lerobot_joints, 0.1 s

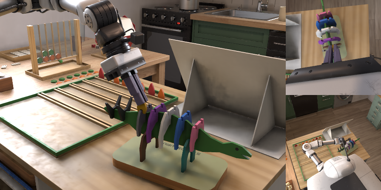R joints -18 99 91 125 96 56 -27, 529 -391 183, 5 -51 -86, -100 -10 0, 5. Torso joints 650. Base. Camera -56 -838 487, 74 56 -37, 60 -80 0
{"j1.pos": -18.1, "j2.pos": 99.2, "j3.pos": 90.7, "j4.pos": 125.3, "j5.pos": 96.4, "j6.pos": 55.7, "j7.pos": -27.2, "grip.pos": 4, "t1.pos": 649.7, "forward.pos": 0.0, "left.pos": 0.0, "turn_left.pos": 0.0}

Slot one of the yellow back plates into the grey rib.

{"j1.pos": -18.0, "j2.pos": 98.9, "j3.pos": 91.4, "j4.pos": 125.4, "j5.pos": 97.1, "j6.pos": 55.4, "j7.pos": -27.5, "grip.pos": 0, "t1.pos": 649.7, "forward.pos": -0.1, "left.pos": -0.1, "turn_left.pos": 0.0}
